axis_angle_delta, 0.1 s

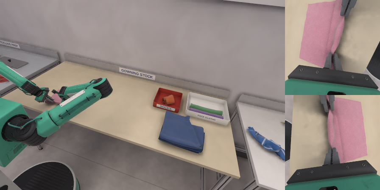R 506 -58 33, 31 36 -88, 91 17 39, 3. L 493 88 33, 43 -23 -88, -90 -17 -40, 8. Base. Camera -225 -852 901, 76 18 -62, 28 -96 7

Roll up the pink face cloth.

right position: -0.4 -0.2 -0.6; rotation: 0.29 -0.89 -0.35 0.1; gripper: 0.0
left position: -0.3 -0.1 -0.6; gripper: 0.7
base: 0.0 0.0 0.0
